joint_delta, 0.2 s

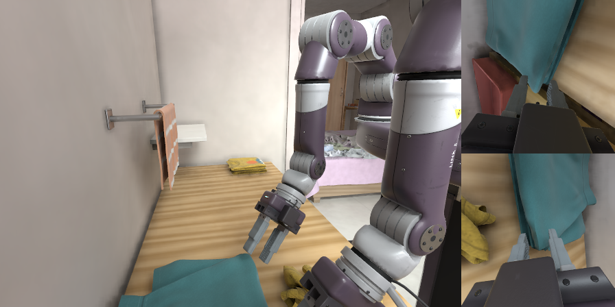R joints -28 51 30 99 0 -42 -70, 480 30 869, 60 31 -74, 77 1 63, 35. L joints 6 30 63 86 1 -43 -95, 481 238 870, 67 8 -74, -74 -1 -68, 35. Torso joints 787. Base. Camera 592 472 1212, -13 -96 -26, -99 14 -3

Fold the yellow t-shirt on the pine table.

R491457500540500528516500 L504451498551497524499500 B500500500
